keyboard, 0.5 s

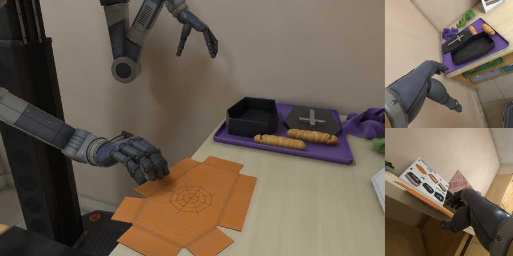R -66 294 452, 69 50 -53, 40 -87 -30, 45, tips 15 16 124, 21 77 126, 4 77 125, -12 78 122, -27 79 109. L 14 110 939, 0 100 0, -98 0 18, 96, tips 15 12 123, 21 -106 124, 4 -106 125, -13 -107 122, -28 -104 102. Base. Camera 1102, 1 38 93, 100 -2 0

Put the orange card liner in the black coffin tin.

R> d1 x15 thumb 0 5 0 index 0 -8 0 middle 0 -8 0 ring 0 -9 0 little 0 -9 0
